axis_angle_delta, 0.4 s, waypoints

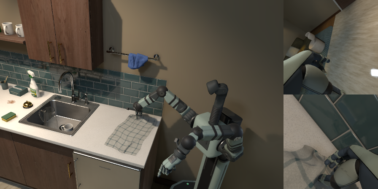R 318 -607 924, 1 0 -100, -71 -71 -1, 25, tips 12 20 105, 19 56 106, 3 60 106, -12 60 104. L 601 212 1193, 0 0 -100, -100 0 0, 61, tips 13 11 103, 13 -89 104, 6 -37 62, -8 -33 56. Camera 1137 791 2086, -45 -74 -50, -87 48 7

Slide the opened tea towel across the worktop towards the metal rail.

right position: -0.6 -0.6 -0.1; rotation: 0.82 -0.49 0.30 0.1; gripper: 4.9; thumb: 0.0 -1.0 0.0; index: -0.3 1.9 -0.3; middle: 0.0 0.8 0.0; ring: 0.1 0.8 -0.2
left position: 0.0 0.0 0.0; rotation: -0.60 -0.80 -0.03 0.1; gripper: 6.1; thumb: 0.0 0.0 0.0; index: 0.1 0.0 0.0; middle: 0.0 0.0 0.0; ring: 0.0 0.0 0.1
